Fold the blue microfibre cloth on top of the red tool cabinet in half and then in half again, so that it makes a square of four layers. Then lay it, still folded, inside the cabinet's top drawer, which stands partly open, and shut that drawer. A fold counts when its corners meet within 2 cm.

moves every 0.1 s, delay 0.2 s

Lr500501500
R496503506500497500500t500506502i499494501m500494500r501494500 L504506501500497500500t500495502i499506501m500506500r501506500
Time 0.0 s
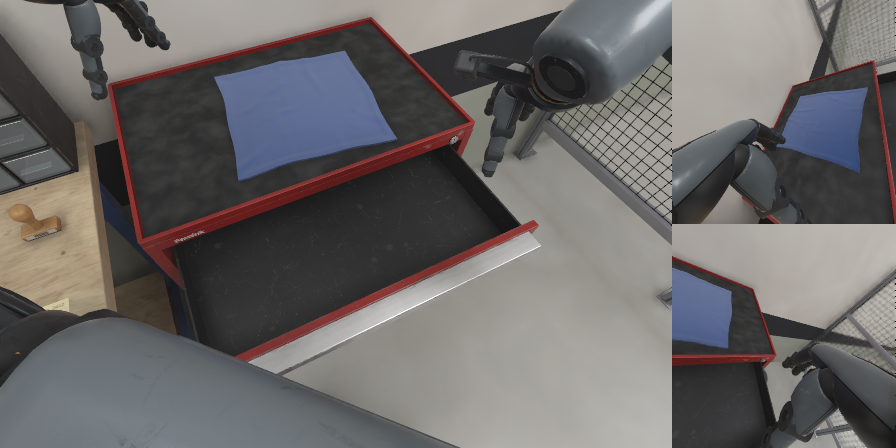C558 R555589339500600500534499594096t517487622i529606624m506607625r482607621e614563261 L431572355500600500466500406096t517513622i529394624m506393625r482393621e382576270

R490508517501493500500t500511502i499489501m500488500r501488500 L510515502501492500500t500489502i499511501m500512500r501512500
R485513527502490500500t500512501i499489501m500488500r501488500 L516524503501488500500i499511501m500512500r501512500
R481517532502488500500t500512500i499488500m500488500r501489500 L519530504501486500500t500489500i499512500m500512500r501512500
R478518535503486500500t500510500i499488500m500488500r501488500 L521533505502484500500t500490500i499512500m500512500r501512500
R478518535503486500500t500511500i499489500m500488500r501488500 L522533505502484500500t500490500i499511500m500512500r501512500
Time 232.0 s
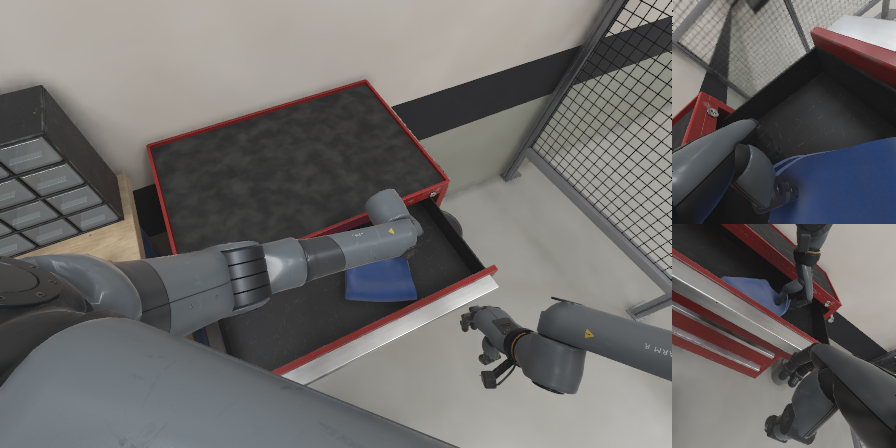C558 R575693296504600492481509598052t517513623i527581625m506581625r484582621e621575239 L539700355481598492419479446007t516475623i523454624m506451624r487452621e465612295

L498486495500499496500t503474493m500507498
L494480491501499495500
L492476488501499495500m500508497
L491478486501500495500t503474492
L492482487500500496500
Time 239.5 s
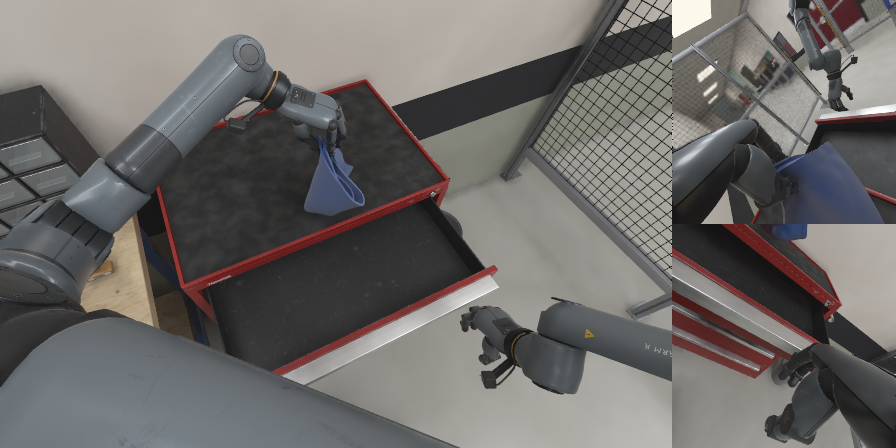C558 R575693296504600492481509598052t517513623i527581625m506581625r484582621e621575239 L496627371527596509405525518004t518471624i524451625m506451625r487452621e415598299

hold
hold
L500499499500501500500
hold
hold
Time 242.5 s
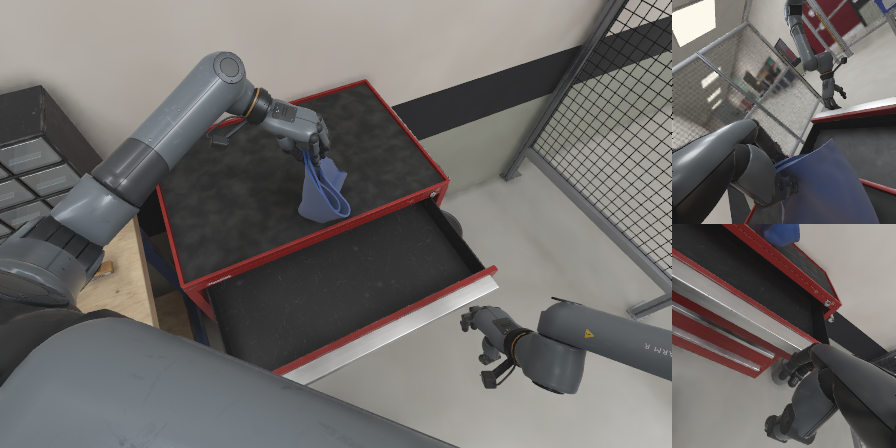C558 R575693296504600492481509598052t517513623i527581625m506581625r484582621e621575239 L487633370531595509406529519004t518471624i524450625m506451625r487452621e412600295

L478500499500501499500
L479502501
L479504502500500499500
L480506504
L481507505501500500500
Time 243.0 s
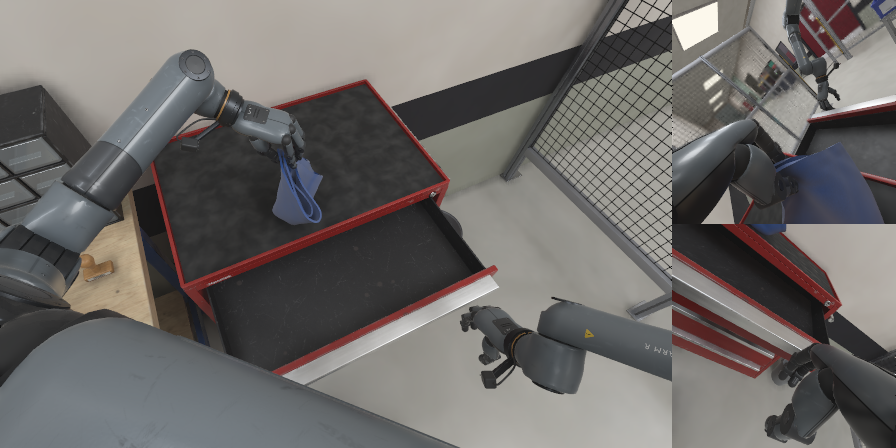C558 R575693296504600492481509598052t517513623i527581625m506581625r484582621e621575239 L476633369533594508407531520004t518471624i524450625m506451625r487452621e407599291

L481509506
L482511505501500501500
L484512505501500502500
L484512505500500502500t501476492
L486511504500500502500
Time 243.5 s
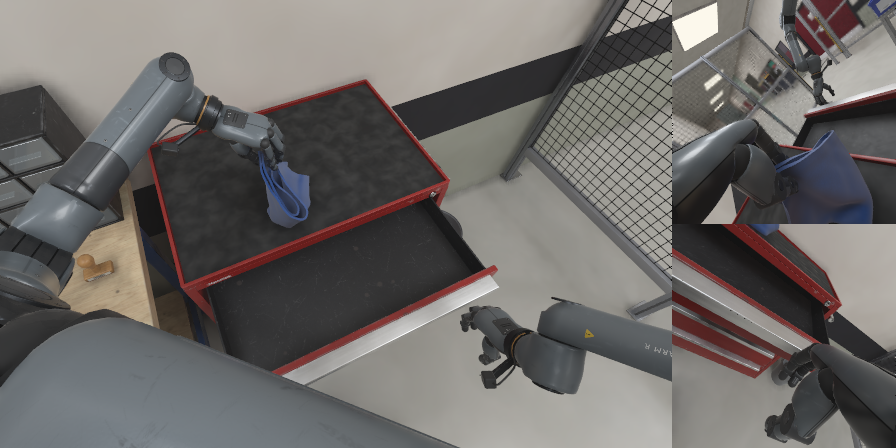C558 R575693296504600492481509598052t517513623i527581625m506581625r484582621e621575239 L466638372533594510407530520004t518471624i524450625m506451625r487452621e405599290

L489509503
L494505502500500501500
L498501500500500501500
hold
hold
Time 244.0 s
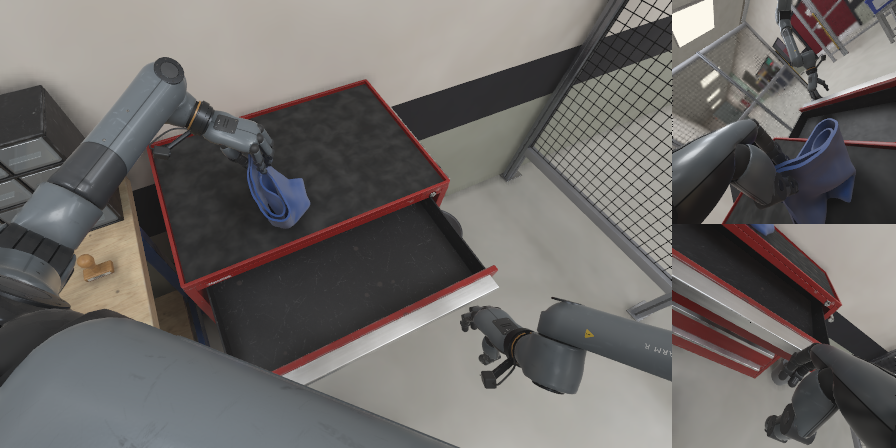C558 R575693296504600492481509598052t517513623i527581625m506581625r484582621e621575239 L460643374530595510406528520004t518471624i524450625m506451625r487452621e406598291

hold
L500500500
hold
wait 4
L492497497500498498500
L484495494500497496500
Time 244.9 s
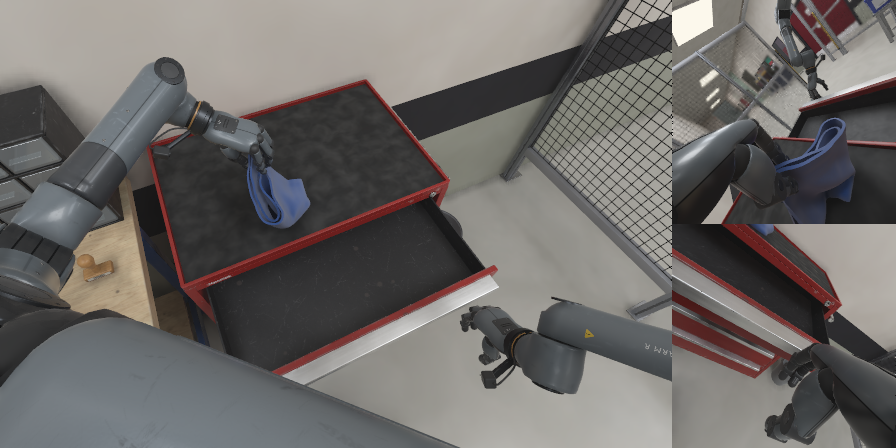C558 R575693296504600492481509598052t517513623i527581625m506581625r484582621e621575239 L460643373530595510406527520004t518471624i524450625m506451625r487452621e406598291

L478494492500497495500
L475493492499496495500
L474496495499496496500
L473499498500497498500
L474501499500498498500
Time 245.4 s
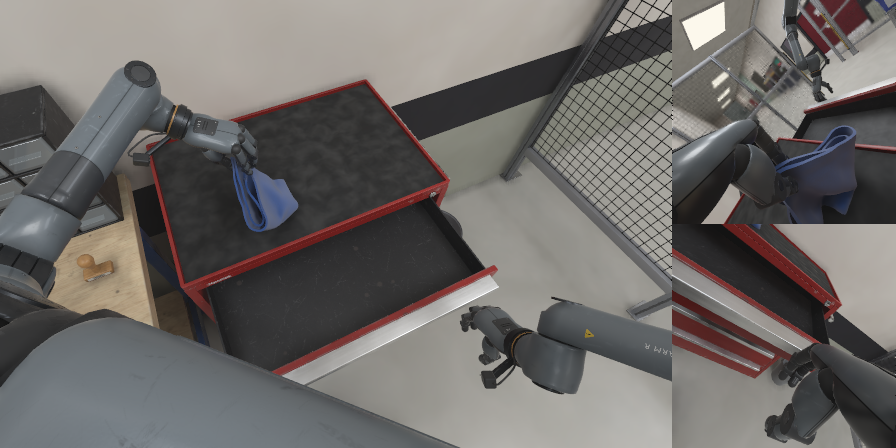C558 R575693296504600492481509598052t517513623i527581625m506581625r484582621e621575239 L452640371535593511407534514004t518471624i524450625m506451626r487452621e401598285

L474502499499498498500
L474505500499498500500
L474507501
L476508501500500502500
L479508501500500502500
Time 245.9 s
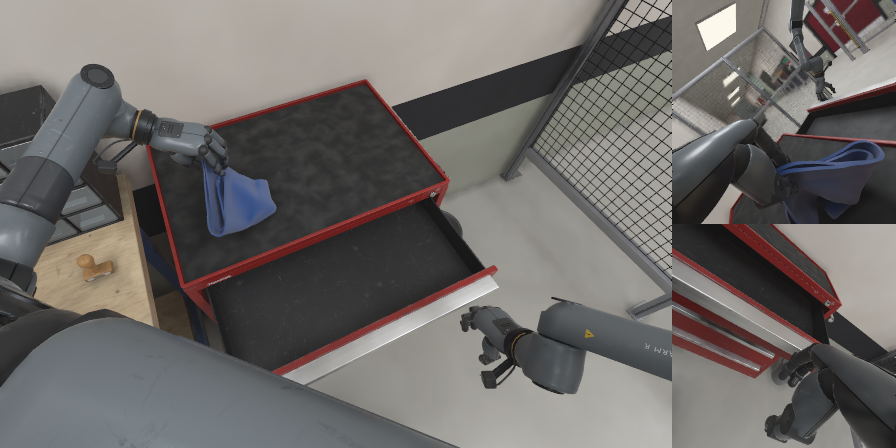C558 R575693296504600492481509598052t517513623i527581625m506581625r484582621e621575239 L437641370538592513408537510004t518471624i524450625m506451626r487452621e399597282

L482507502
L485505501500500502500
L492503500
hold
hold
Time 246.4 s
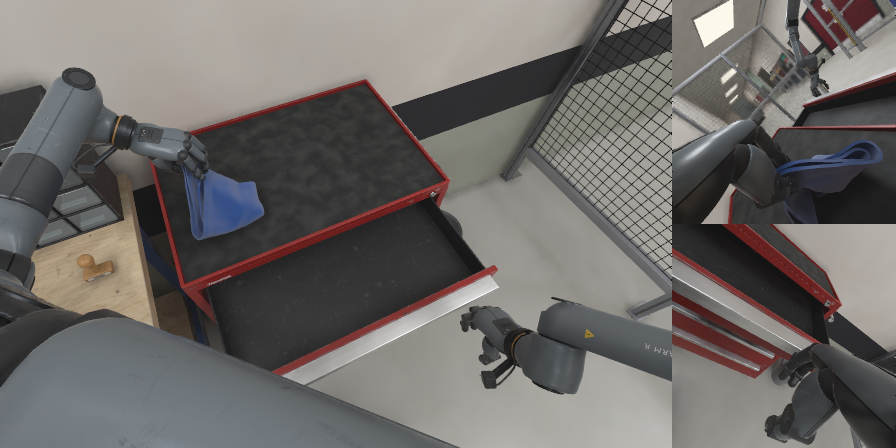C558 R575693296504600492481509598052t517513623i527581625m506581625r484582621e621575239 L426645370535593513407534509004t518471624i524450625m506451626r487452621e398595284

hold
hold
hold
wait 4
L496504496500497501500
L491508492500494503500e491499485
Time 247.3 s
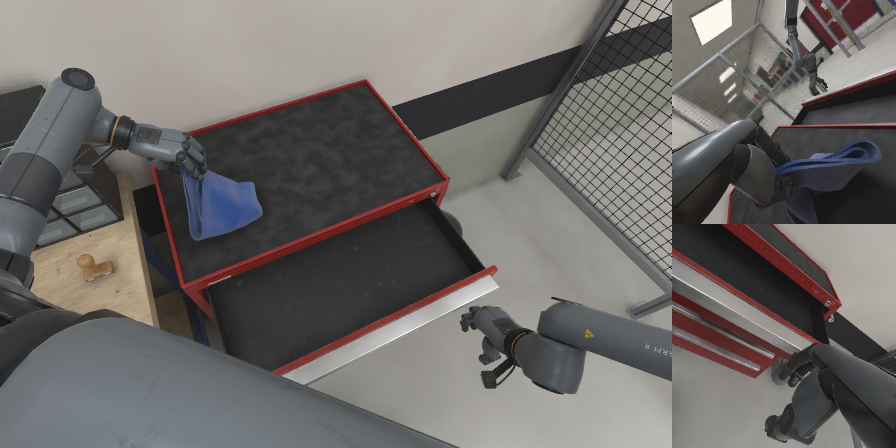C558 R575693296504600492481509598052t517513623i527581625m506581625r484582621e621575239 L425646370535593513406534509004t518471624i524450625m506451626r487452621e398595285

L489510489499493505500
L488510488499493505500
L489512489499492505500
L491515490498492506500
L492516491498492506500
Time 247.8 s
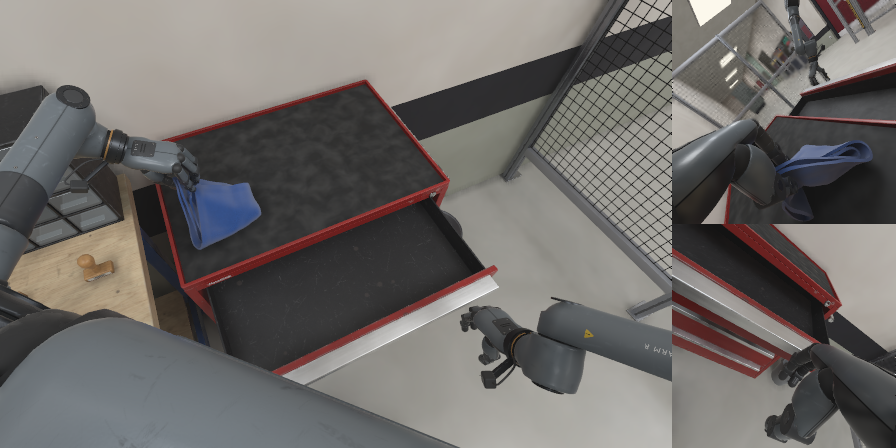C558 R575693296504600492481509598052t517513623i527581625m506581625r484582621e621575239 L420651366527595515404527498004t517471624i524451625m506451626r487452621e395595277

L492516492497492506500
L493516492497492506500
L494517492497492506500
L494517493497492505500
L495516494497492505500
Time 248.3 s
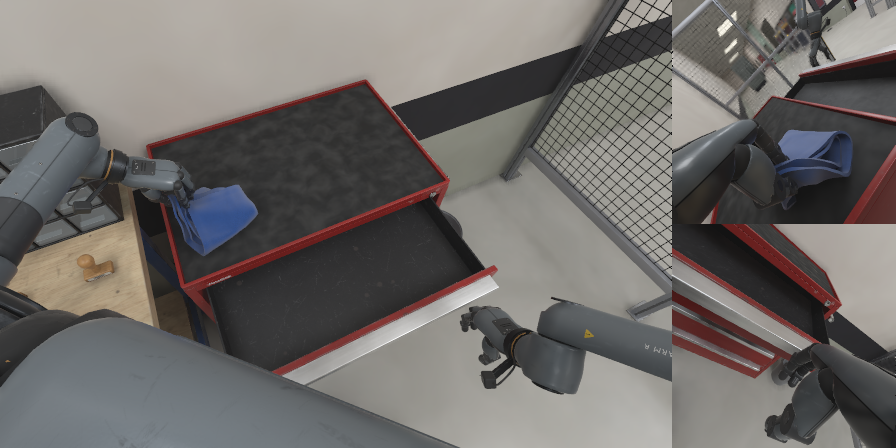C558 R575693296504600492481509598052t517513623i527581625m506581625r484582621e621575239 L416660361514598513403516482004t517471624i524451624m506451625r487452621e392596269

L496514495497493504500
L497511496498495503500
L498506498
hold
L500500500500500501500
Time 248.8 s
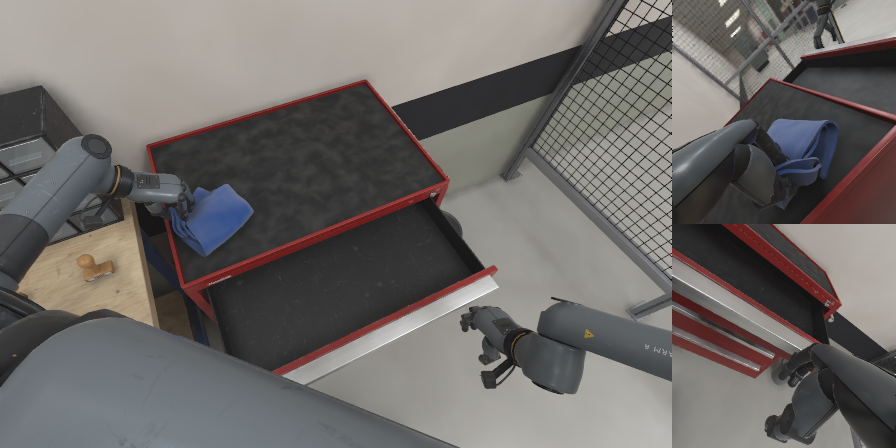C558 R575693296504600492481509598052t517513623i527581625m506581625r484582621e621575239 L413667359505599509405508470004t516471624i524452624m506451625r487452621e392597266

hold
hold
L499500500i499512495m500507496
L498500500t502485496i500502499m500498499r499492502
L497499499t501503499i502480503m500482500r498479502
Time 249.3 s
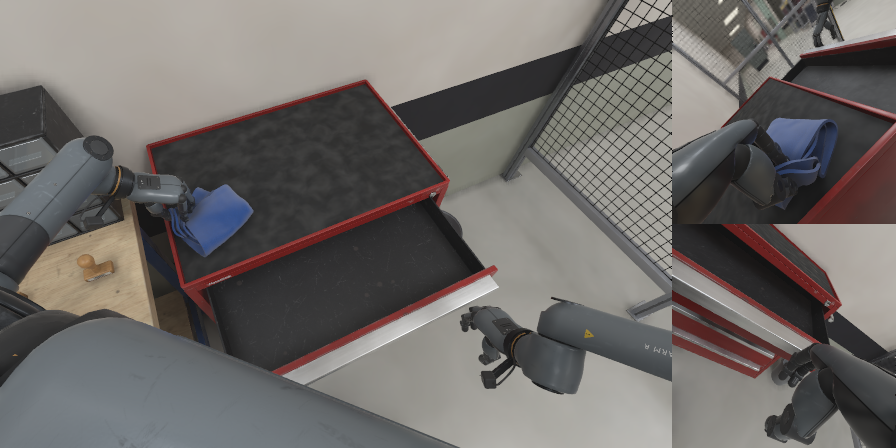C558 R575693296504600492481509598052t517513623i527581625m506581625r484582621e621575239 L413667359505599509405507470004t516472624i524452624m506451625r487452621e392597265

L496499499t500516500i503469501m500471501r497471500
L496499499t501519500i503469500m500471499r498478499
L496499500t500516500i502475496m500482499r499489499
L495499499t500507499i502483494r499492499
L495499499t500502500i501494498
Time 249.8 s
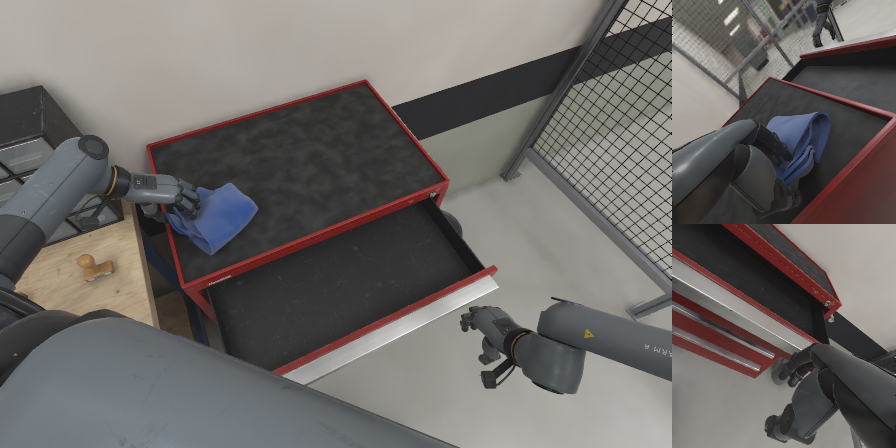C558 R575693296504600492481509598052t517513623i527581625m506581625r484582621e621575239 L411667358505599509405507470047t517486624i526423626m506421625r485424622e392596265

L494499499i500502501
L492499499
L492498499t500499500
L492496499
L493494499i500501500
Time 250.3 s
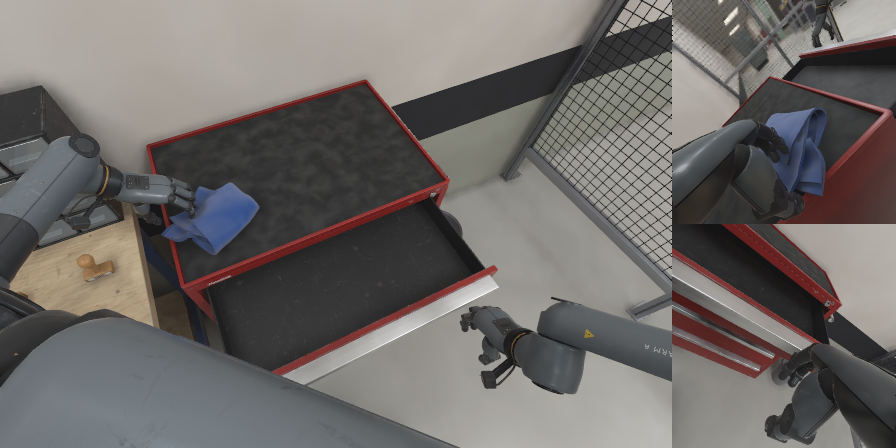C558 R575693296504600492481509598052t517513623i527581625m506581625r484582621e621575239 L407666358505599509405507470057t517490624i527416624m506417625r484418621e391596265

L494492499
L496489499
L498485500499498500500
L505481500497488501500e491490488
L512479500494477502500e489488480
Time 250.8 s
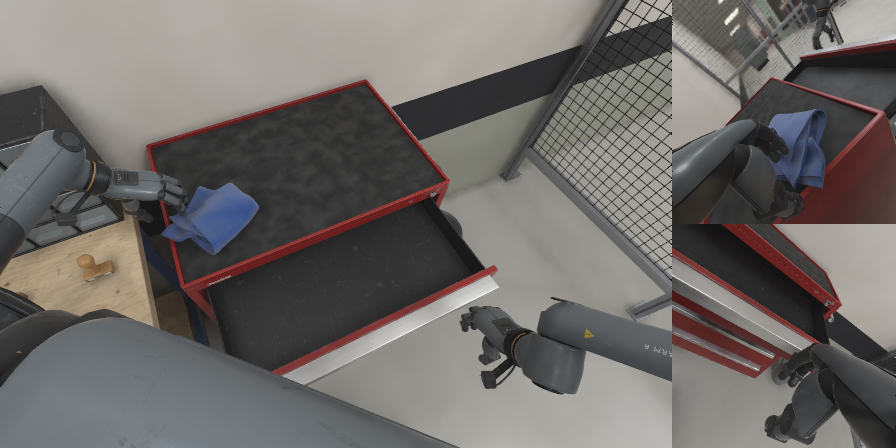C558 R575693296504600492481509598052t517513623i527581625m506581625r484582621e621575239 L404662357504599509405507469055t517489624i527417625m506417625r484418621e390594264

L516480500494472502500e491489479
L517483500495470501500
L517490501497470500500
L517497503499470500500
L518501504500470500500
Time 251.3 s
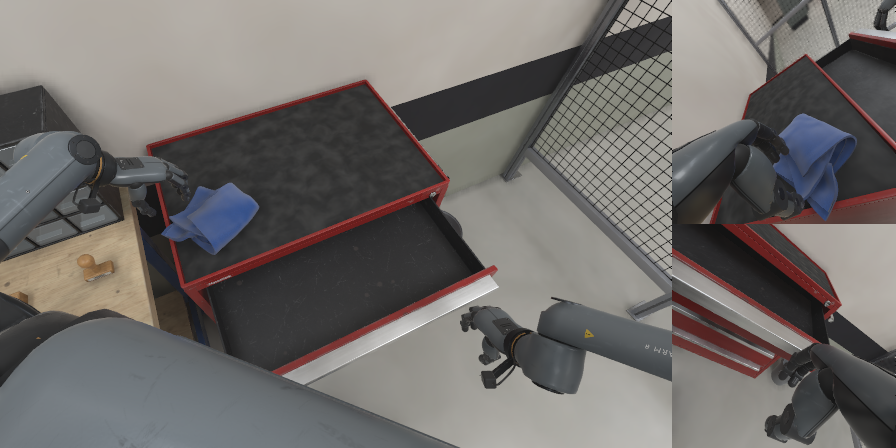C558 R575693296504600492481509598052t517513623i527581625m506581625r484582621e621575239 L411652357500600500428500430055t517489624i527417625m506417625r484418621e386589256

L519501504501470500500
L520501503501470500500
L520502503501470500500
L519504504500469500500
L518506504500469500500
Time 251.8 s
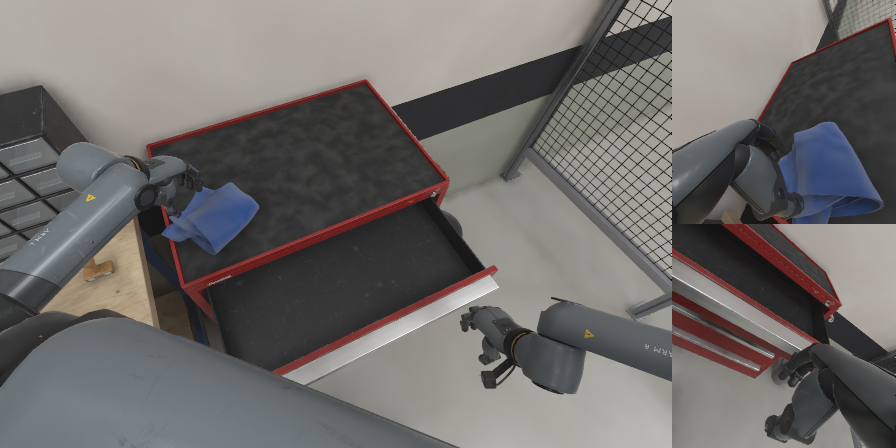C558 R575693296504600492481509598052t517513623i527581625m506581625r484582621e621575239 L421652359500600500477500403055t517489624i527417625m506417625r484418621e392597249

L517509504500470501500
L516512504500470501500
L515513504499471500500
L513513504499474500500
L509508502500484501500
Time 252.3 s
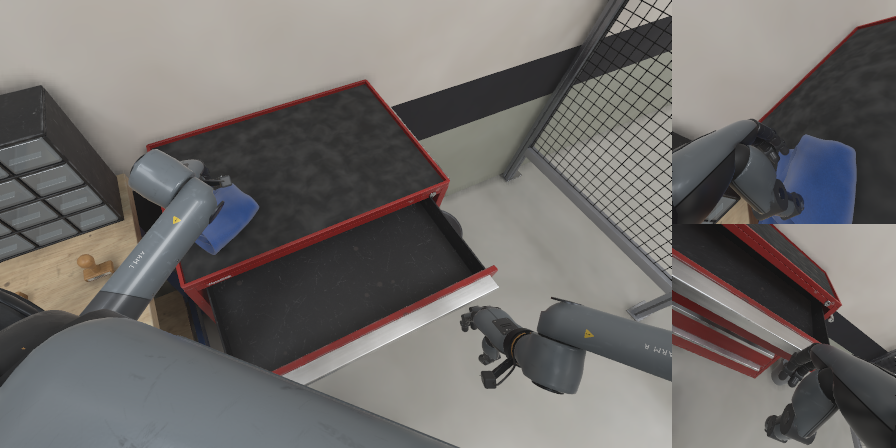C558 R575693296504600492481509598052t517513623i527581625m506581625r484582621e621575239 L429656361500600501534500406055t517489624i527417625m506417625r484418621e411615250

hold
hold
L499501499499500500500
hold
hold
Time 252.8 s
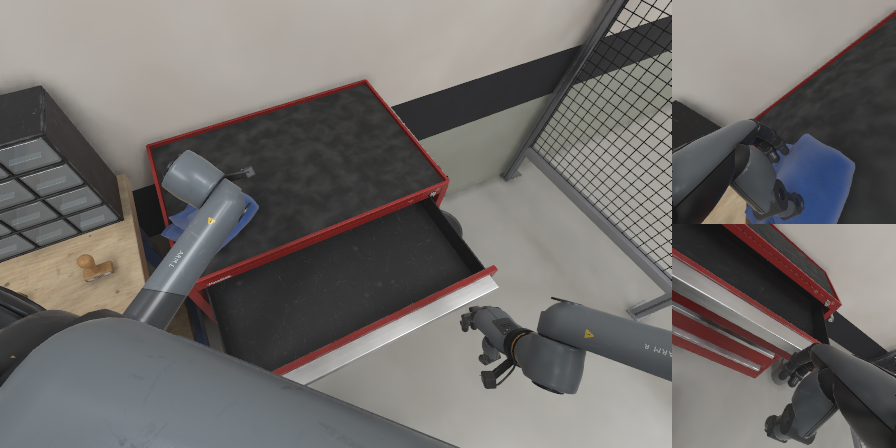C558 R575693296504600492481509598052t517513623i527581625m506581625r484582621e621575239 L432659362500600500551500414055t517489624i527417625m506417625r484418621e420620253

L501501500
L501506500
L500511499
L500515499
L501517499
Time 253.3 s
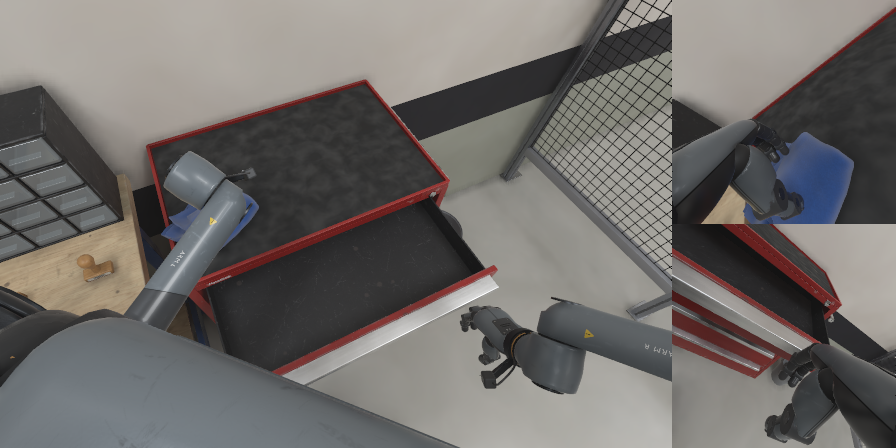C558 R575693296504600492481509598052t517513623i527581625m506581625r484582621e621575239 L432661362500600500551500414055t517489624i527417625m506417625r484418621e421620254

L501518499
L500516499
L500514499
L500512499
L500508500
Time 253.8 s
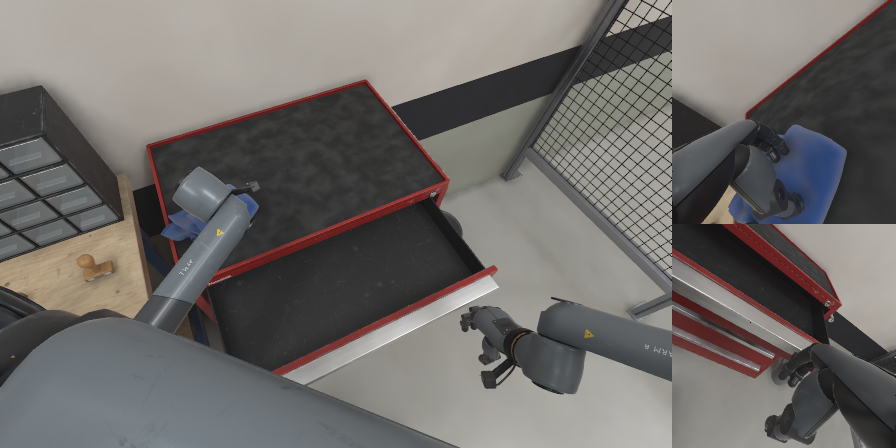C558 R575693296504600492481509598052t517513623i527581625m506581625r484582621e621575239 L433669362500600500551500414055t517489624i527417625m506417625r484418621e422620253

L500503500
L500501500
L500502500
Lt500501500
Lm500499500
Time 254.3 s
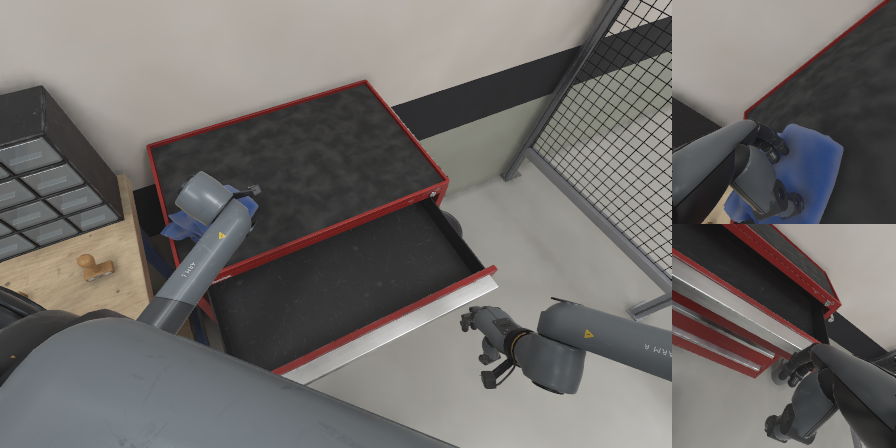C558 R575693296504600492481509598052t517513623i527581625m506581625r484582621e621575239 L433671362500600500551500414055t517489624i527418624m506418625r484418621e423621253

hold
hold
L502503501
L510502505500504499500i500500501
L520502510500508499500
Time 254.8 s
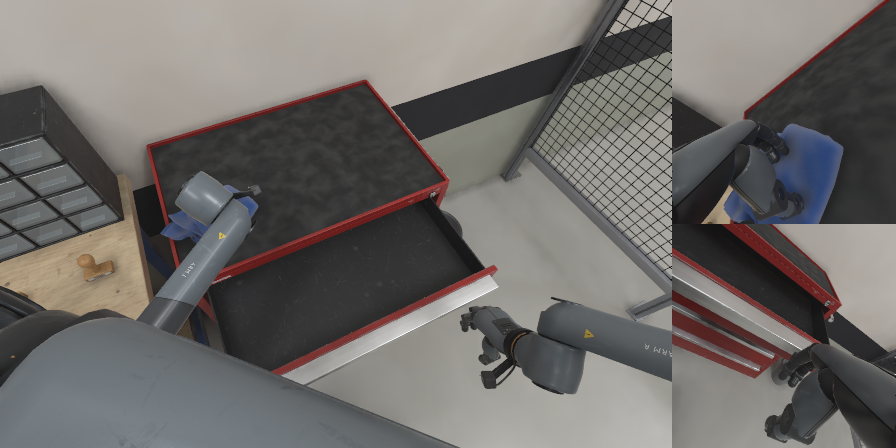C558 R575693296504600492481509598052t517513623i527581625m506581625r484582621e621575239 L433671362500600500551500414055t517489624i527418624m506418624r484418621e423621253

L526502513499509500500
L527502514499510500500
L523502512499513499500r500499500
L518502509499516499500
L515502507500518500500i500500499
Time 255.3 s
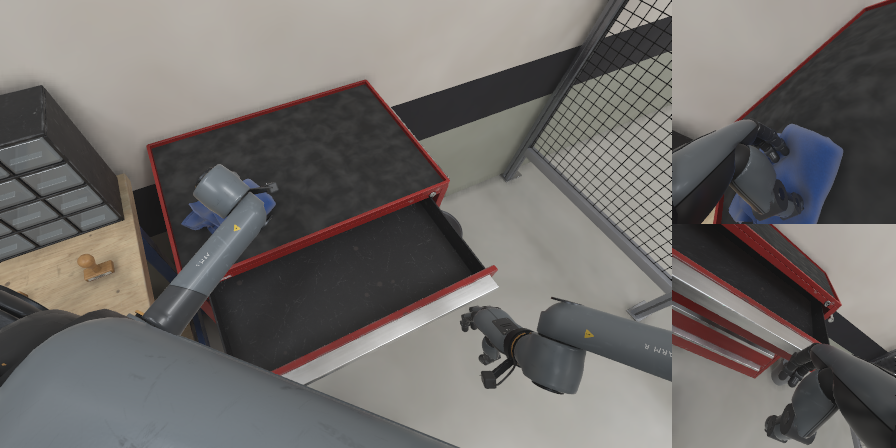C558 R575693296504600492481509598052t517513623i527581625m506581625r484582621e621575239 L444671368500600500538500407055t517489624i527418625m506418624r484418621e424621258

L515502506500518500500
L515502506499517499500
L515502507499517499500i500499500m500499501
L516502507499518499500t501501500
L515501507500518500500
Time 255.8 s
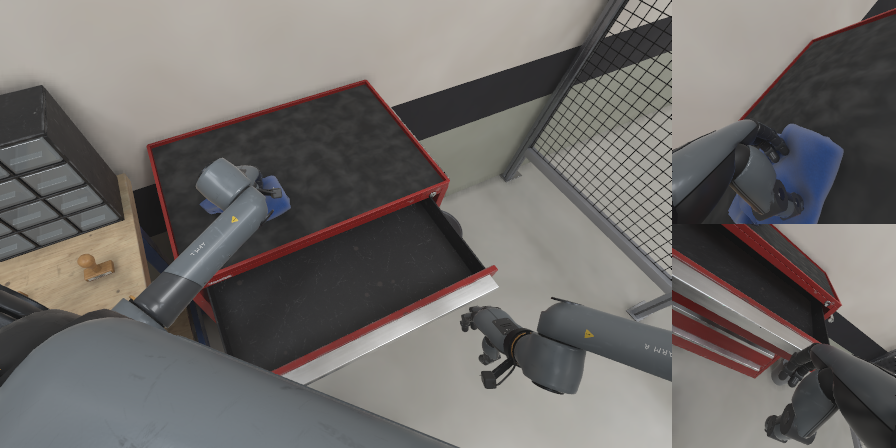C558 R575693296504600492481509598052t517513623i527581625m506581625r484582621e621575239 L452671372500600500507500400055t517489624i527418624m506418624r484417621e420619263

L515502507500517500500
L515502507499517499500m500498500
L516502507499518499500
L515502507499518500500
L515502507499517500500
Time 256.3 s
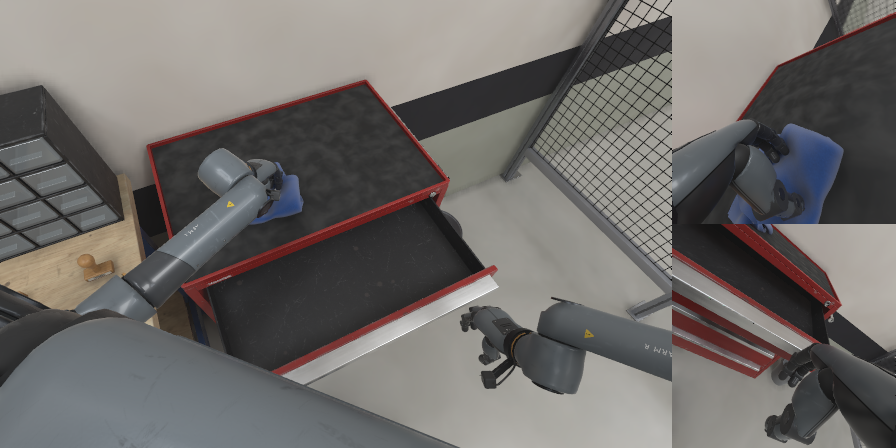C558 R575693296504600492481508598052t517513623i527581625m506581625r484582621e621575239 L460671375500600500475500403056t517490624i527418624m506418625r484417621e416615270

L515501507500516499500t500499500
L509502504500511500500
Lt499499500
hold
hold
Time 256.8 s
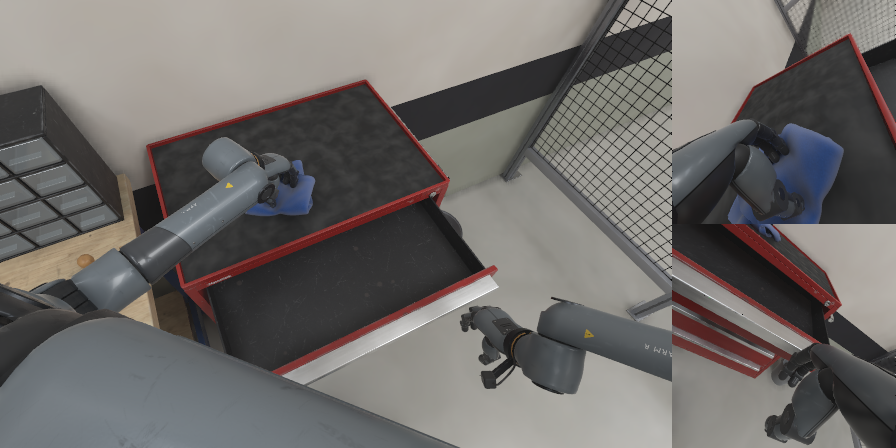C558 R575693296504600492481509598052t517513623i527581625m506581625r484582621e621575239 L466671378499600500451500413056t517489624i527418624m506417625r484417621e413611279

hold
L500489500t500496500i500503500m500503500r500503500
L500477501499499500500t500491500i499509500m500509500r501509500
L497473504500492499500t500488500i499512500m500512500r501512500
L493475507500484499500t500496500i500502500m500501500r501506500
L490479509500479500500t501489498i500505499m500502499r500505500
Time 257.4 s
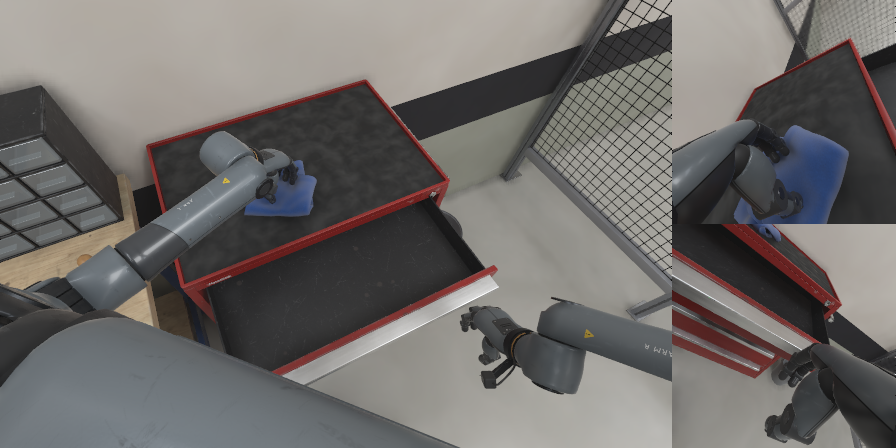C558 R575693296504600492481509598052t517513623i527581625m506581625r484582621e621575239 L466666378500600500452499412049t517486624i527421625m506420625r484420621e411610279

L488483512500476501500t500499500i500503500m500504500
L486488513500476500500t500498500m500505500
L484492514500476500500t500502500i500499500m500499500
L482495514500475500500t500491498i500504499m500501499
L482495514500475501500t500500501i500501500m500501500
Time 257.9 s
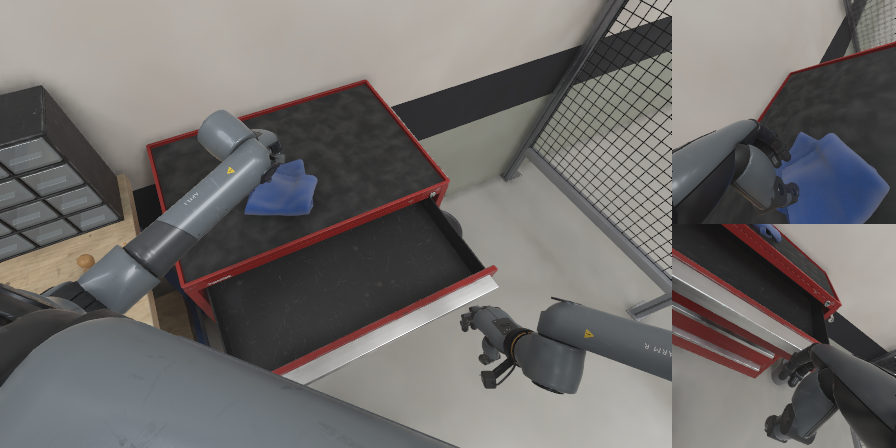C558 R575693296504600492481509598052t517513623i527581625m506581625r484582621e621575239 L460656384501600500488500401031t517477623i526429624m506429625r485429621e417613279

L483496513500477501500t500497500i500503500
L485497512501480500500t501492498i500506499m500504499
L491498508501488500500t500502500i500499500m500501500
L497499503500496501500i500497501
hold
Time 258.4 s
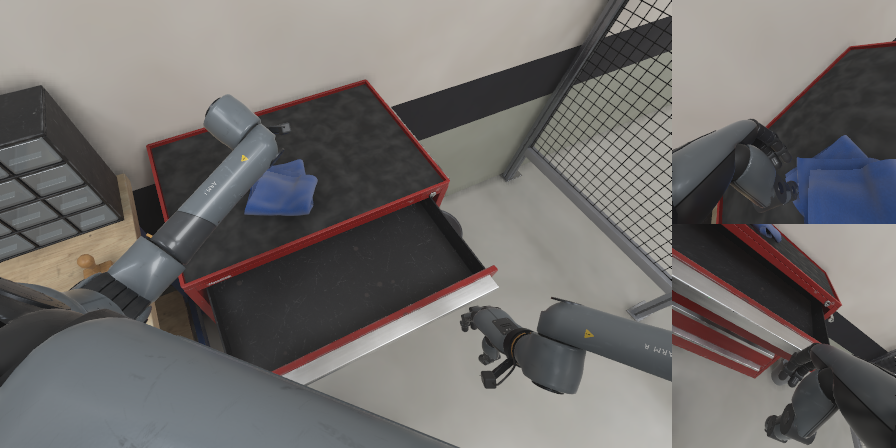C558 R575693296504600492481509598052t517513623i527581625m506581625r484582621e621575239 L451653391502600500532499405024t517472623i525433624m506430624r485430621e425615283

hold
L499504510495496502500t500504500i500498500m500497500r500498500
L498508520489492503500
L499510525487490503500m500498500
L499512525488490504500
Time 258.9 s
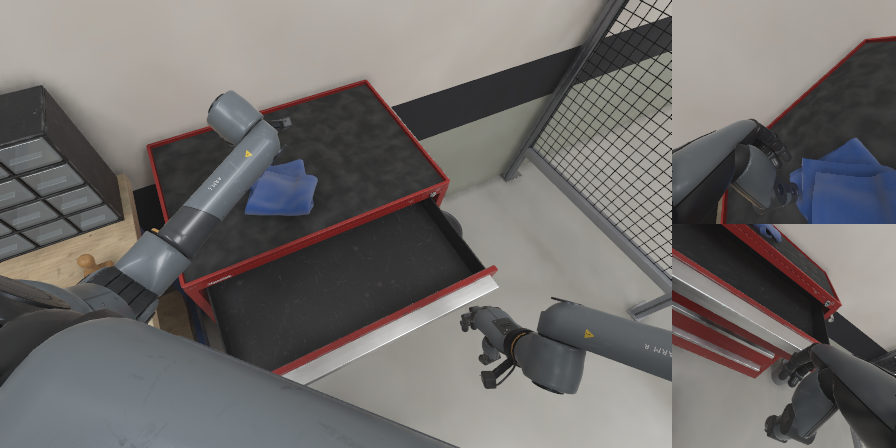C558 R575693296504600492481508598052t517513623i527581625m506581625r484582621e621575240 L450654393500600497538497407030t517476623i526430625m506430624r485429621e428614287

L499515519490492503500
L499517511494495502500
L498518504497498501500
L499518500
L500511500501500501500
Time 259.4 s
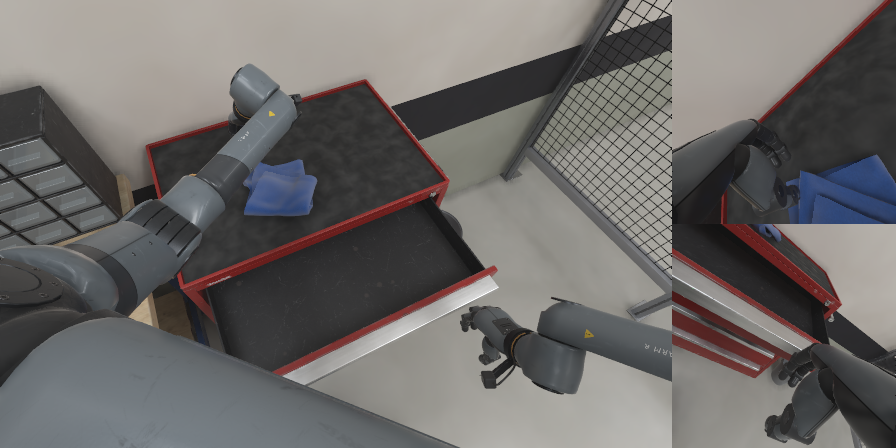C558 R574694296504600492481509598052t517513623i527581625m506581625r484582621e621575238 L449661403497597476552481417034t517479623i526428625m506428624r485428621e440605305

L500504500
hold
hold
hold
L499503499
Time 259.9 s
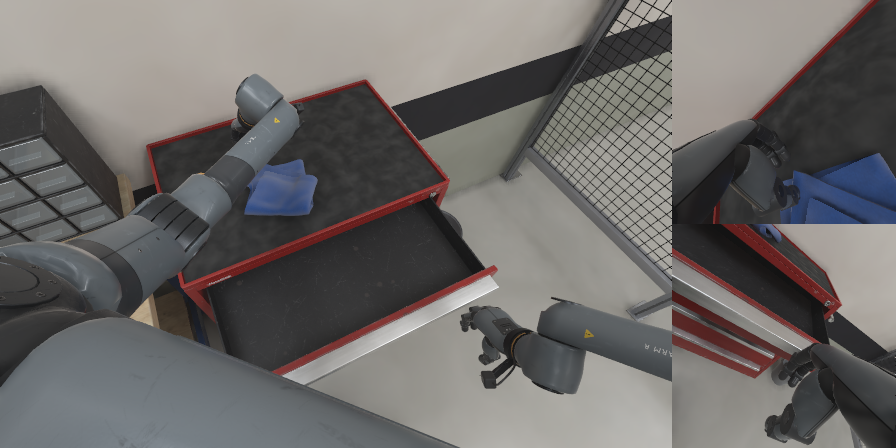C558 R575693296504600492481509598052t517513623i527581625m506581625r484582621e621575239 L449666403496597476553481417034t517479623i526428625m506428624r485428621e443604306

L499506500500500499500
L500508500
L500508500
L500508499
L500508499
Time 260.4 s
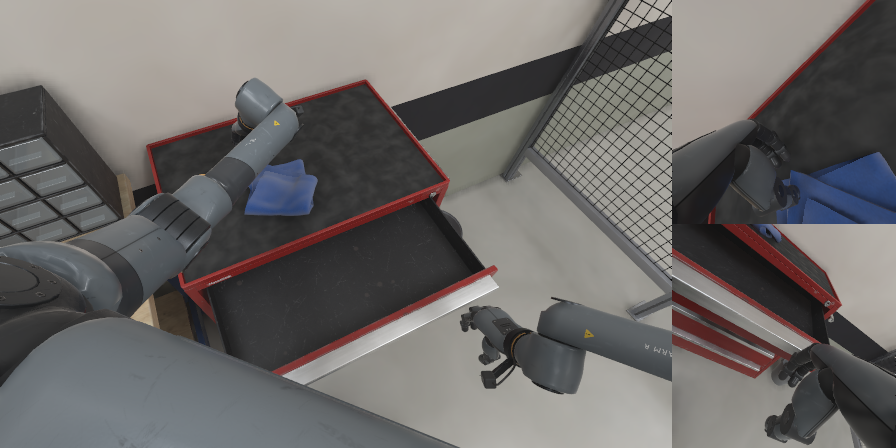C558 R575693296504600492481509598052t517513623i527581625m506581625r484582621e621575239 L449669403497597476553481417034t517479623i526428625m506428624r485428621e443604307

L500507499
L500506499
L500504499
L500504499
Li500499500
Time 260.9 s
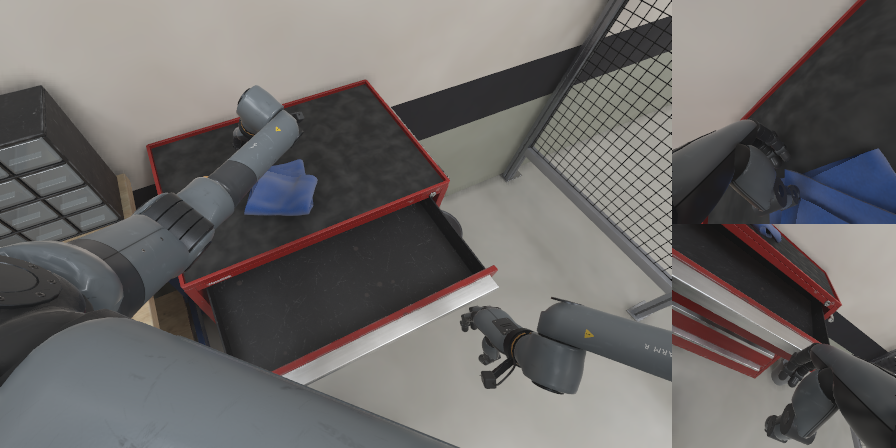C558 R575693296504600492481509598052t517513623i527581625m506581625r484582621e621575239 L449672403497597476553481417034t517479623i526429625m506428624r485428621e444604307

L500503499
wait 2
L501502497499499500500t500496500i500504500m500504500r500505500
L502502496500499501500
L503501495501500502500m500504500r500505500
L503500495503500502500t500497500i500504500m500505500r500505500
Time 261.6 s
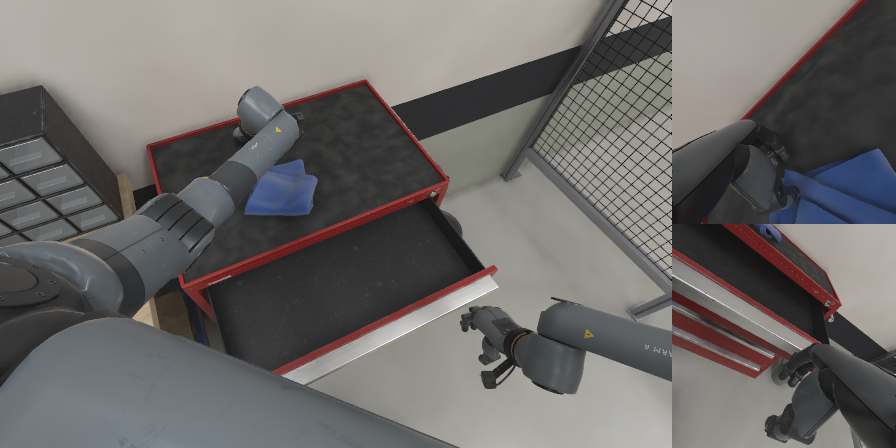C558 R575693296504600492481509598052t517513623i527581625m506581625r484582621e621575239 L449673403497597476553481417033t517478623i526429624m506429624r485429621e444604307

L502499496504500503500t500497500i500504500r500505500
L502499496505501503500i500504500m500505500r500505500
L502499496506501503500t500497500i500504500m500505500r500505500
L502500496506500504500i500504500m500505500r500505500
L502499496506500504500t500497500i500504500m500505500r500505500
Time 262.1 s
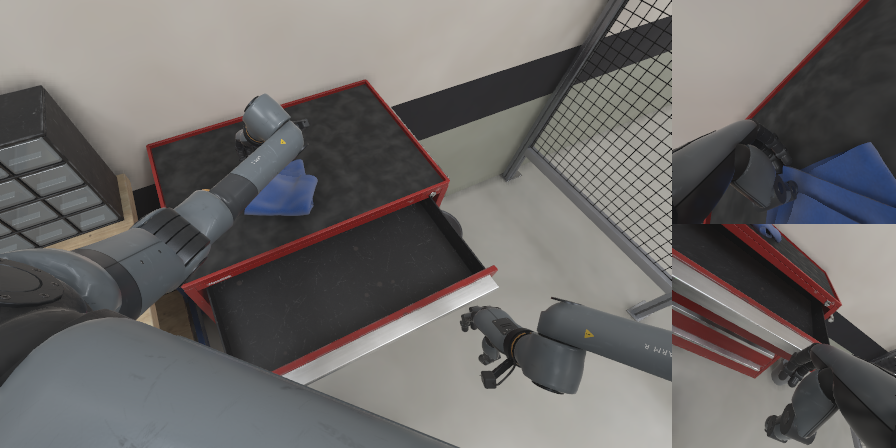C558 R575693296504600492481509598052t517513623i527581625m506581625r484582621e621575239 L450672401492598482554489416021t517473623i525436624m506436624r486437621e442608302

L502499496506501504500i500504500m500505500r500505500
L502500497505501503500t500498501i500504500m500505500r500505500
L502500498504501502500t500498501i500504500m500505500r500505500
Lt500497501i500504500m500505500r500505500
Lt500495500i500505500m500505500r500505500
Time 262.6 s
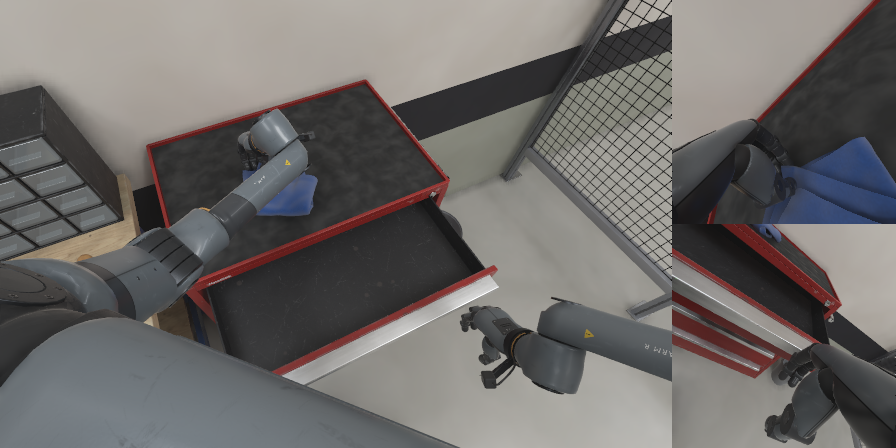C558 R575693296504600492481509598052t517513623i527581625m506581625r484582621e621575239 L451672400485599493553502415009t517468623i525442624m506443625r487444621e440611297

Lt500495500i500505500m500505500r500505500
Lt500494500i500505500m500505500
Lt500494500i499506499
hold
Lt502483494i499510496m500506497
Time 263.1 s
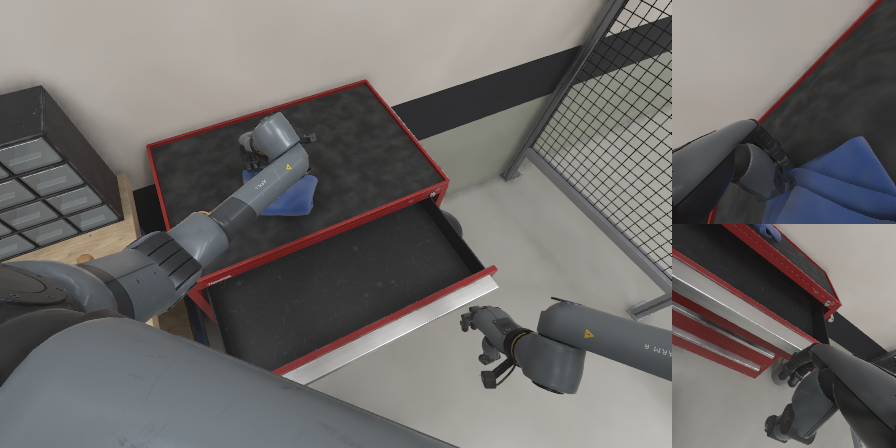C558 R575693296504600492481509598052t517513623i527581625m506581625r484582621e621575239 L451672399484599495553504415000t516465624i524447625m506450625r487452621e439612297

Lt504469487i499518493m500510495
L500500499t506460479i498524488m500513492
L500493498500503498500
L500484497501506496500
L502478494501508495500i498522489
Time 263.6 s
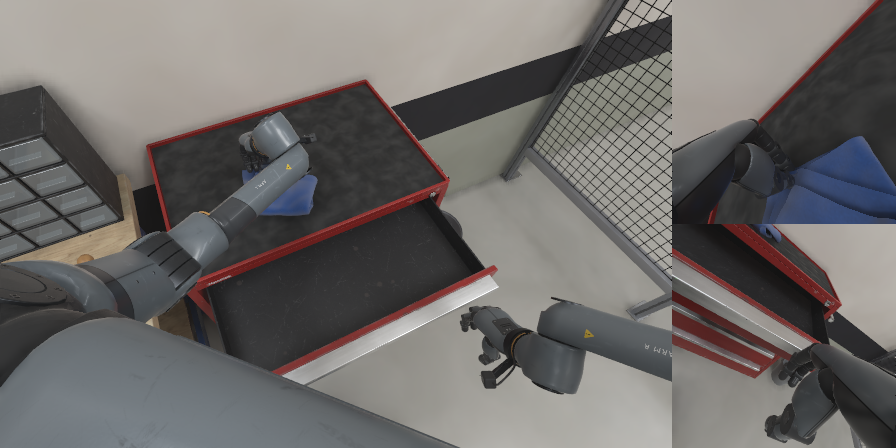C558 R575693296504600492481509598052t517513623i527581625m506581625r484582621e621575239 L451671399485599495552504415000t516462624i524449625m506451625r487452621e439612296

L504476492501510494500
L506475490501511494500
L509476489500510494500
L508479490500509495500
L507483491500508495500
